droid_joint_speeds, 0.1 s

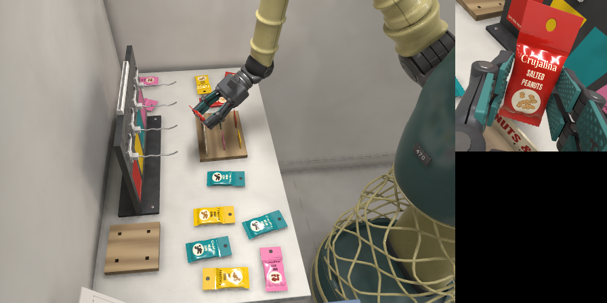R joints 142 17 -24 133 -50 59 -2, 664 -378 164, 84 28 -46, 38 -91 14, 46. Torso joints 605. Base. Camera 836 439 951, -19 -63 -75, -96 28 0

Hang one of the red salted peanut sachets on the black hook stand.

[-0.51, -0.08, 0.85, 0.09, 1.57, 0.98, -0.48, 0.60, 0.007, 0.000, 0.000, 0.00]
